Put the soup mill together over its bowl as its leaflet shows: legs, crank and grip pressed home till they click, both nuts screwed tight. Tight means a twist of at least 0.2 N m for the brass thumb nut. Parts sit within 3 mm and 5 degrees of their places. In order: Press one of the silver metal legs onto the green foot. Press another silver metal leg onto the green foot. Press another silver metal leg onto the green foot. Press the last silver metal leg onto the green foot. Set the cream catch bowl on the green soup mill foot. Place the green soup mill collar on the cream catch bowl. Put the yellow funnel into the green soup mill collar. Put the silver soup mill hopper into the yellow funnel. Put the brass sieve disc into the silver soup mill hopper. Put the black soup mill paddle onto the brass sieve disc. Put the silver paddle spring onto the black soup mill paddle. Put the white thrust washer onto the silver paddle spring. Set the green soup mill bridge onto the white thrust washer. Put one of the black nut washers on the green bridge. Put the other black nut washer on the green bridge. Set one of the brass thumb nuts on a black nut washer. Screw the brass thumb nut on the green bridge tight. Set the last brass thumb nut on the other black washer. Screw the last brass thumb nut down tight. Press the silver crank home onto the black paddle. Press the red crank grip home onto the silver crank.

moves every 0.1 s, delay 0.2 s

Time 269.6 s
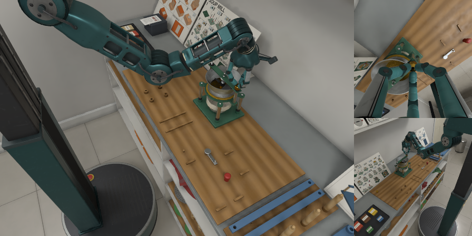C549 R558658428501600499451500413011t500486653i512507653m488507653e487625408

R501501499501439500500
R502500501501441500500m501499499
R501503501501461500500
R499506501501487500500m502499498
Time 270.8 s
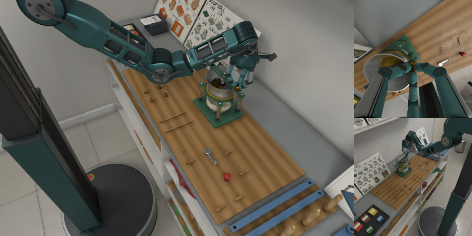C549 R558659428500600500429500430011t500486653i512507652m487507653e485627408

R502498501500485500500t500501500m502499499
R502499501500457500500
R501499499500442499500
R501499499501439499500
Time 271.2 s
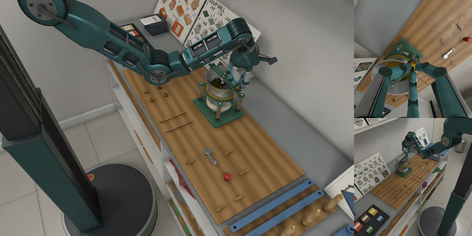C549 R558658428500600499439499421011t500487653i512507653m488507653e487625408

R501499500501439500500
R501499501501440501500
R501503501501458501500
R501507501501484500500
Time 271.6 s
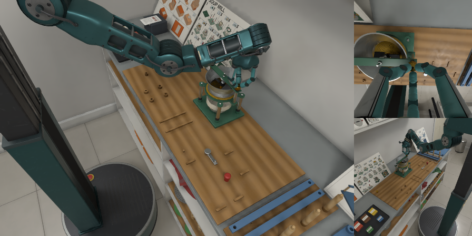C549 R558658428500600500524500403010t500487653i512507653m489507653e497611406

R500507500500516499500m500500501
R500507500500542500500m499501501
R500507500500557501500
R501507501500562500500
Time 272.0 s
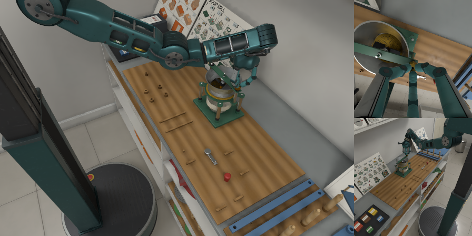C549 R558659428501600500512500401009t500487653i512507653m491505651e495614406

R501507501500563500500m497502502
R500506500500563500500t500499500
R501503501500545499500m497502503
R501500501500520499500m496502503
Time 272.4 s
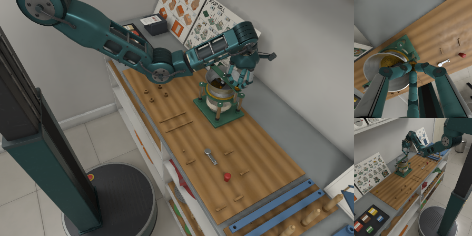C549 R558659428500600500424500435009t500487652i512507652m490506651e486626408

R501499501500488500500
R501499500500460500500m496503502
R500500499500444499500
R500500499501439499500
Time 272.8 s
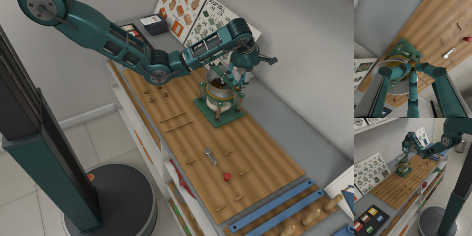C549 R558658428500600499447499416011t500486653i512507652m488507653e487625408

R501500500501438500500m497502501
R502500500501439500500m500500499
R501499501501457500500m502499499
R499499501501481500500
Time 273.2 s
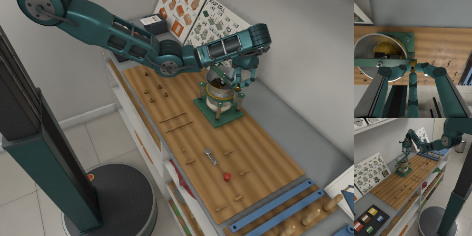C549 R558658428501600501530500405012t500486653i511507652m487508653e497611406

hold
hold
hold
hold
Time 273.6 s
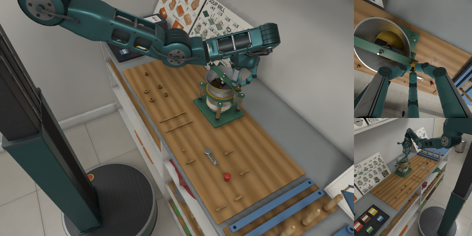C549 R558658428501600501538501408011t500486653i511507652m488507653e499607406

R501505500
R500508500499504500500
R500507500499524500500
R499507500500545501500
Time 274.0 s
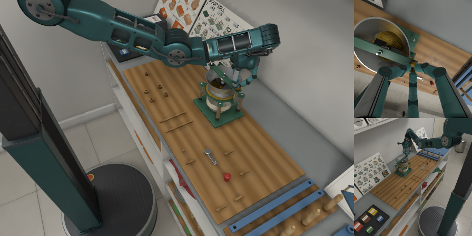C549 R558659428501600501536500407011t500486653i511506652m487507653e499608406

R499507500500558501500m502499499
R499507500500561501500i502501501
R499507501500562500500i502501502
R499506501501560500500t500501500
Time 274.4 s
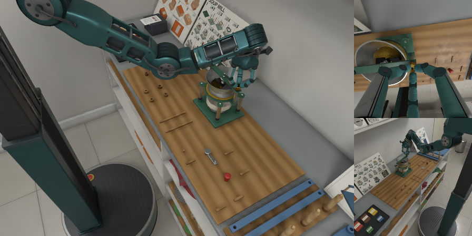C549 R558659428501600499463500407011t500486653i510506651m487507653e489622406

R500503501501540500500m503498499
R500499502500514500500i503502502
R500499501500481500500i503502502
R500499500500455500500m503498499
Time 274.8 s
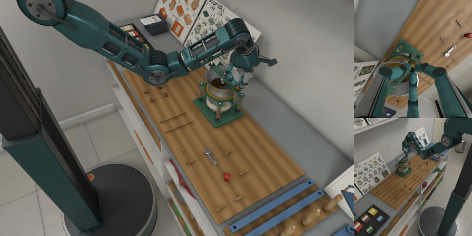C549 R558658428501600500419500441010t500487652i511506652m488507653e484628409

R501500499500442500500m501500500
R501499500501438500500i499500500m499501501
R501499500501438500500i499499499
R501500500501441500500
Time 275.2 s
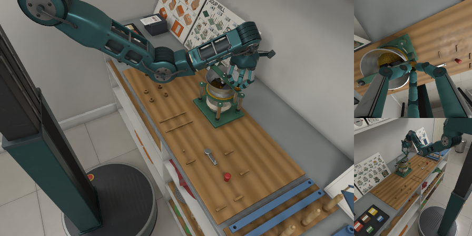C549 R558658428501600500493500400010t500487652i513507653m489506652e491619406

R500503501501461500500
R500507501501487500500
R500508500500519500500
R500508500499544501500
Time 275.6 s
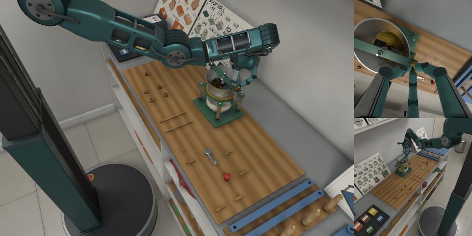C549 R558659428501600501534500406009t500487653i512507653m490506652e499607406

R500507501500557501500m497502502
R501507501500562500500
R501507501500563500500
R501506501500562499500m496502502
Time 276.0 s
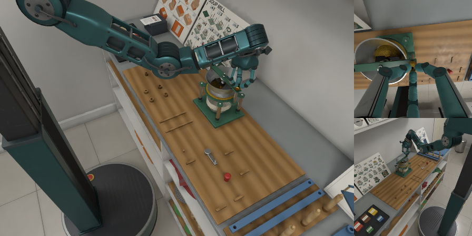C549 R558659428500600500466500406009t500487653i512507653m490506651e490622406

R501503501500543499500
R501499501t500499500m496503503
R501498501500485499500
R501499501500457499500m496502503
